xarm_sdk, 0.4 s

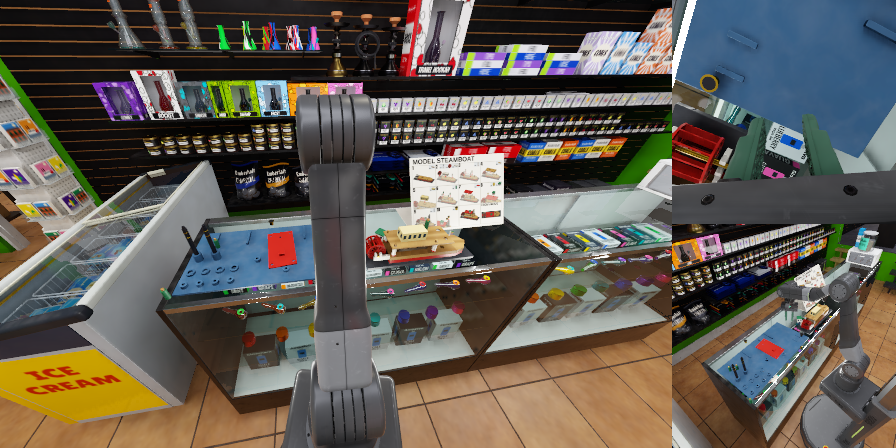R 568 41 136, -7 7 -100, 74 68 0, 30. Head 4 36. Camera -81 6 579, 81 6 -59, 7 -100 0
arm.set_servo_cartesian([567.8, 41.3, 136.2, -179.8, -5.5, 132.7])
arm.set_gripper_position(235)
head.move(4.0, 36.0)

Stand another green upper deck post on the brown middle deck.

arm.set_servo_cartesian([558.7, 146.3, 132.2, -180.0, -7.8, 132.7])
head.move(4.1, 36.0)
